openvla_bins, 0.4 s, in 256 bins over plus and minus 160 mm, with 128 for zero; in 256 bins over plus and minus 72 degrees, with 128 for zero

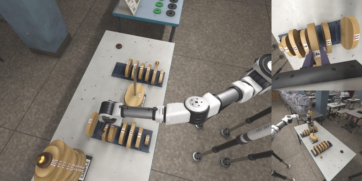R -123 191 898, -1 48 88, -97 -22 11, 21. Base. Camera 1057, 1 -48 -88

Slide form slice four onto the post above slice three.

133 103 86 129 119 131 0 128 128 128
